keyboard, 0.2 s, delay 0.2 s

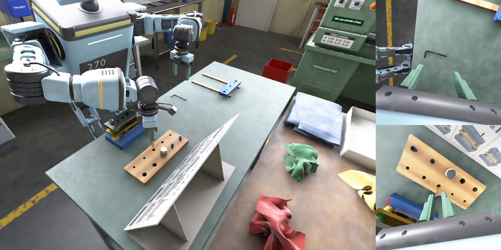R -116 558 552, 0 100 0, 17 0 -99, 17. L -12 508 958, 0 100 0, 82 0 -58, 70. Base. Camera 660, 3 67 74, 100 -4 0

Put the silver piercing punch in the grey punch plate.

R> a32 r24 w22 x17
